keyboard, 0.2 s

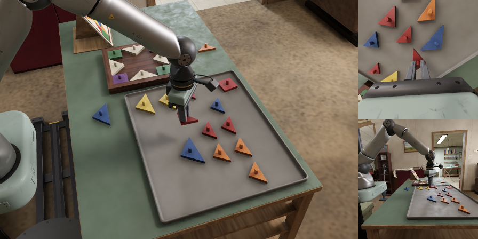R -18 705 716, 0 100 0, -35 0 -94, 11. Base. Camera 800, -3 71 70, 100 5 0

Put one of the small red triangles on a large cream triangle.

> a17 r1 w23 q8 x11
